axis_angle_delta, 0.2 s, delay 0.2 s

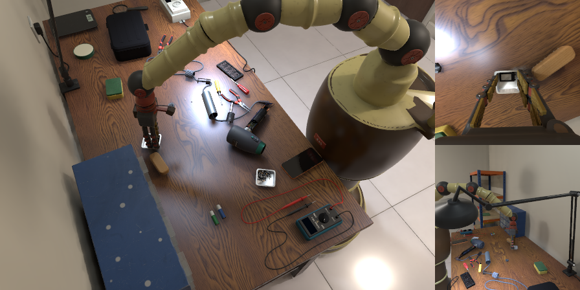R 737 -297 38, 1 0 -100, 50 86 0, 49. Camera 847 437 1020, -26 -50 -82, -90 44 1

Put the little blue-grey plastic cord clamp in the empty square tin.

position: -1.0 -1.3 4.9; rotation: -0.01 -0.03 1.00 4.2
